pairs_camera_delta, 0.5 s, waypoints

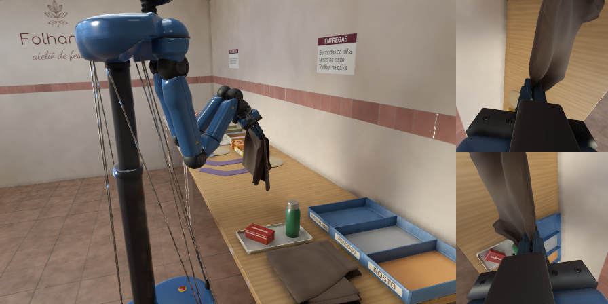R 151 -73 1488, 55 75 37, 79 -61 7, 9. L 109 -115 1640, 55 75 36, -79 61 -7, 8. Base. Camera 720, -4 -96 -28

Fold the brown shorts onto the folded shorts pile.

R: position x=-3 y=+0 z=-5 rotation rx=+0.4 ry=+0.1 rz=-0.4 grip=-4 | L: position x=-3 y=-1 z=-5 rotation rx=+0.3 ry=+0.1 rz=-0.3 grip=-4 | base forward=-61 left=-61 turn_left=-0.2
